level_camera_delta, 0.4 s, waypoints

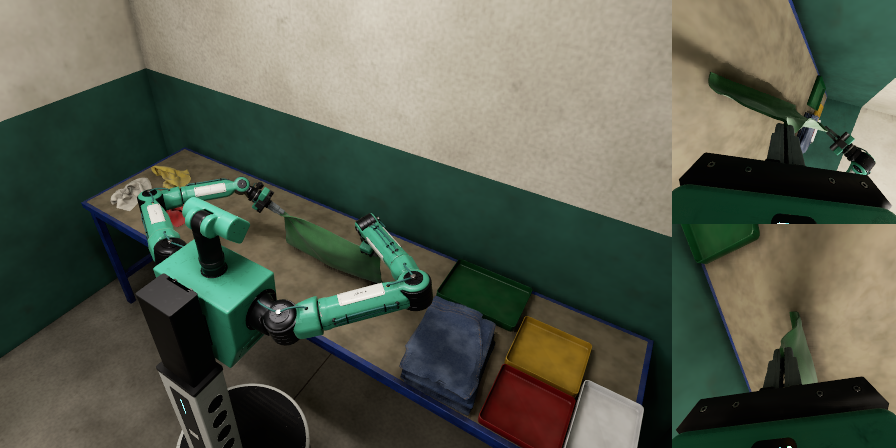R 160 1250 1363, 22 92 31, -53 38 -76, 3. L -243 1256 1635, 82 54 -21, 52 -84 -14, 3. Base. Camera 1470, 0 63 78, 100 0 0

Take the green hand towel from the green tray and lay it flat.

R439611411511500493501 L440609413503500512499 B500500500
